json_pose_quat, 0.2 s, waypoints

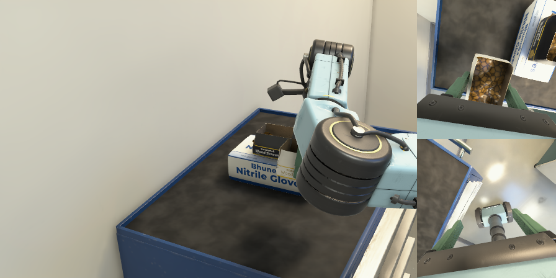R 455 16 155, 0 0 -100, 0 -100 0, 110. L 324 463 135, 12 12 -99, 71 -71 0, 72. Camera -483 836 622, 88 -20 -43, -25 -97 -6
{"right": {"position": [0.455, 0.016, 0.155], "rotation": [0.000, 1.000, 0.000, 0.000], "gripper": 0.110}, "left": {"position": [0.324, 0.463, 0.135], "rotation": [0.033, -0.921, -0.381, -0.079], "gripper": 0.072}}

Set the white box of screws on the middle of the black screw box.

{"right": {"position": [0.454, 0.015, 0.155]}, "left": {"position": [0.345, 0.462, 0.159], "rotation": [0.033, -0.921, -0.380, -0.081], "gripper": 0.066}}
